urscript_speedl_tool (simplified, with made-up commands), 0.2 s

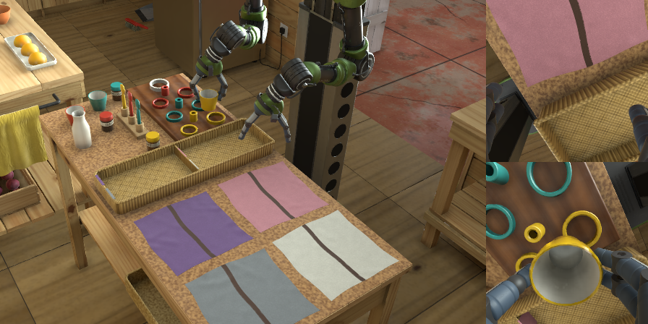R -82 1051 1721, -1 100 -1, 99 1 17, 56, tips 0 -38 145, 12 34 147, -12 35 147. L 107 1057 1495, -5 100 -2, -100 -5 -8, 126, tips 0 75 145, 12 -74 147, -12 -74 147. Base. Camera 1183, 2 61 79, 100 -3 0

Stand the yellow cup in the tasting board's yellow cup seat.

right: speedl(in_tool([0.032, 0.054, 0.048, 0.00, 0.00, 0.00]), a=5)
right: rq_move(172)
right: set_thumb([0.000, 0.000, 0.000])
right: set_index([0.000, 0.000, 0.000])
right: set_middle([0.000, 0.000, 0.000])
left: speedl(in_tool([0.000, 0.000, 0.000, 0.00, 0.00, 0.00]), a=5)
left: rq_move(0)
left: set_thumb([0.000, 0.000, 0.000])
left: set_index([0.000, 0.000, 0.000])
left: set_middle([0.000, 0.000, 0.000])
set_base([0.000, 0.000, 0.00])
